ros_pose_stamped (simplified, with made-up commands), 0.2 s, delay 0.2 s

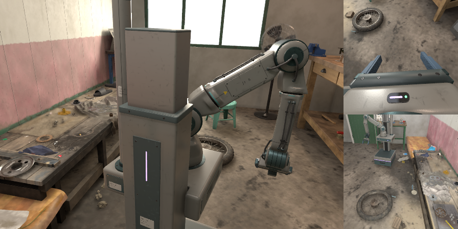R 333 -314 169, 76 1 -65, 1 -100 0, 110. Base. Camera -680 -277 750, 86 38 -35, 41 -91 3
pose: {position: {x: 0.3327, y: -0.3141, z: 0.1686}, orientation: {x: -0.909, y: -0.002, z: -0.418, w: 0.003}}
gripper: {position: 0.1100}
base: {forward: 0.0000, left: 0.0000, turn_left: 0.000}

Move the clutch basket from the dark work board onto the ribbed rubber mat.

pose: {position: {x: 0.3328, y: -0.3140, z: 0.1686}, orientation: {x: -0.909, y: -0.002, z: -0.418, w: 0.002}}
base: {forward: 0.1260, left: 0.0097, turn_left: 0.157}
